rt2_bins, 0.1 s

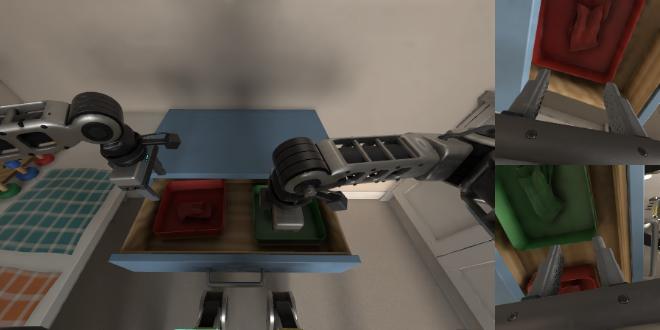R 299 -67 180, 13 0 -99, -99 0 -13, 35. L 370 232 206, 13 1 -99, -99 -8 -13, 62. Base. Head 0 48. Camera 119 1 557, 67 0 -74, 1 -100 0

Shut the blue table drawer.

0 114 140 128 128 130 128 182 127 139 133 127 132 132 110 128 128 128 128 128
